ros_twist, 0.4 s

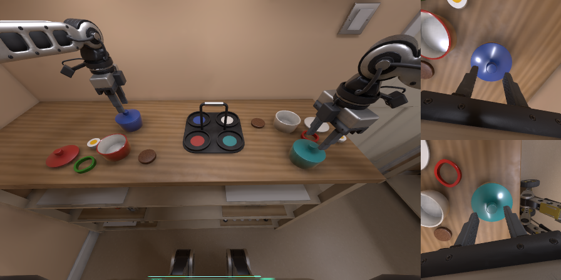R 389 -307 981, 1 0 -100, -99 -12 -1, 46. L 556 321 982, 0 1 -100, 98 19 0, 46. Base. Head 0 48. Camera 119 0 1276, 67 0 -74, 0 -100 0

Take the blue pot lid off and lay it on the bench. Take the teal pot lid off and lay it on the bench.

right_twist: {linear: {x: 0.000, y: 0.000, z: 0.000}, angular: {x: 0.00, y: 0.00, z: 0.00}}
right_gripper: {position: 0.046}
left_twist: {linear: {x: -0.002, y: 0.000, z: -0.003}, angular: {x: 0.00, y: 0.00, z: 0.00}}
left_gripper: {position: 0.046}
cmd_vel: {linear: {x: 0.000, y: 0.000}, angular: {z: 0.000}}
head: {pan: 0.00, tilt: 0.00}
